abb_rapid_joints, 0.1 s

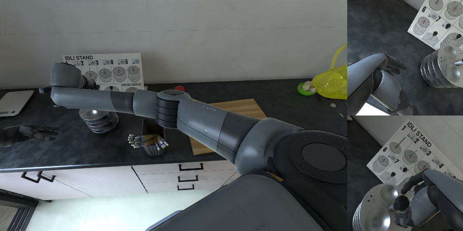R joints 72 3 -59 52 27 -77 73, 711 92 197, 0 0 -100, 98 -20 1, 28, tips 16 16 124, 26 77 125, 6 43 75, -13 40 66. L joints 57 71 -81 66 -40 48 -160, 625 274 149, -22 -79 -57, -81 -18 56, 96, tips 17 13 122, 29 -106 123, 6 -107 125, -18 -107 121. Torso joints 759. Camera 119 -33 659, 57 -28 -77, -44 -90 0
T_ROB_R: MoveAbsJ [71.9,3.1,-59.2,51.6,27.4,-77.2,72.9], vmax, fine, tool0;
T_ROB_R: g_MoveTo 27.7;
T_ROB_R: Set_thumb [16.3,15.8,123.6];
T_ROB_R: Set_index [26.2,76.7,125.0];
T_ROB_R: Set_middle [5.6,43.4,74.9];
T_ROB_R: Set_ring [-13.1,40.4,66.5];
T_ROB_L: MoveAbsJ [56.6,71.0,-81.3,65.7,-39.5,47.5,-160.0], vmax, fine, tool0;
T_ROB_L: g_MoveTo 96.0;
T_ROB_L: Set_thumb [16.9,12.6,122.0];
T_ROB_L: Set_index [29.1,-106.0,123.5];
T_ROB_L: Set_middle [5.6,-106.9,124.6];
T_ROB_L: Set_ring [-18.0,-107.0,121.0];
Set_torso [758.8];

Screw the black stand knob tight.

T_ROB_R: MoveAbsJ [69.4,8.3,-57.7,58.1,32.3,-69.6,56.3], vmax, fine, tool0;
T_ROB_R: g_MoveTo 27.9;
T_ROB_R: Set_thumb [16.4,15.7,123.6];
T_ROB_R: Set_index [26.5,77.1,125.0];
T_ROB_R: Set_middle [5.6,43.3,75.0];
T_ROB_R: Set_ring [-13.4,40.8,66.2];
